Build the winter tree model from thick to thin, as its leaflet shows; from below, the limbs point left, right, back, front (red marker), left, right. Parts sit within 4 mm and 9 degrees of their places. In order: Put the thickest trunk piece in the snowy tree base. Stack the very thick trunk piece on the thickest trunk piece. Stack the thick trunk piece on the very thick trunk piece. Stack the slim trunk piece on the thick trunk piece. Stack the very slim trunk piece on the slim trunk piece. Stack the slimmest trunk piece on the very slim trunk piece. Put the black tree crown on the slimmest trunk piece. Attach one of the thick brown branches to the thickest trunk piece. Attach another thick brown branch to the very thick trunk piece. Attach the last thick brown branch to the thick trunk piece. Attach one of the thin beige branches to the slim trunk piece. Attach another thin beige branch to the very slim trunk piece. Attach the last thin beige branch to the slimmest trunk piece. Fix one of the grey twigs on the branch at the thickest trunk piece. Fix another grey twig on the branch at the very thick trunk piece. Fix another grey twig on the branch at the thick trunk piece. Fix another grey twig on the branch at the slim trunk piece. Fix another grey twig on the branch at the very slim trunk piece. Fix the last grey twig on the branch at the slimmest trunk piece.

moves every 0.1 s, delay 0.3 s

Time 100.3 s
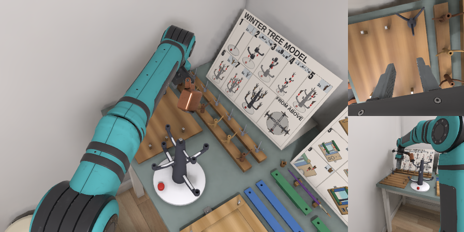C554 R496705427487598513584504554037

hold
hold
hold
R498508502
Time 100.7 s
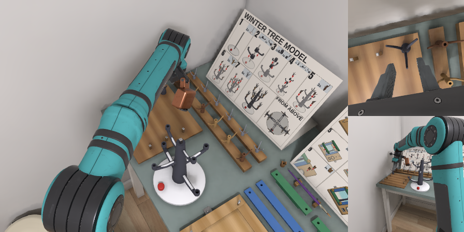C554 R494713438487597520586501551037

R496518504
R494530506500501500500
R493535507
R493533507
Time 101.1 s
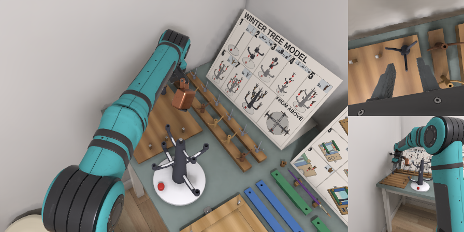C554 R494714439487597521586500551037

R494528506
R495518504
hold
hold
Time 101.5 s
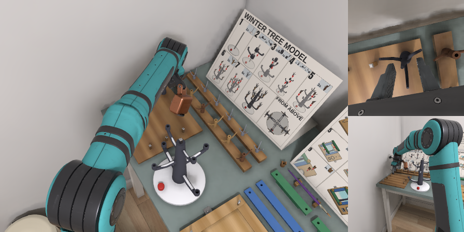C554 R492725441487597521586500551037

R499499499500500500462
hold
hold
hold
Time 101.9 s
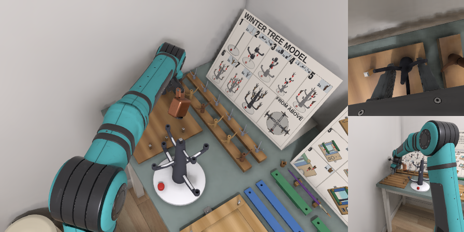C554 R491729442487597521586500550037

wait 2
R499490499
R499482499
R498474498
R499471496
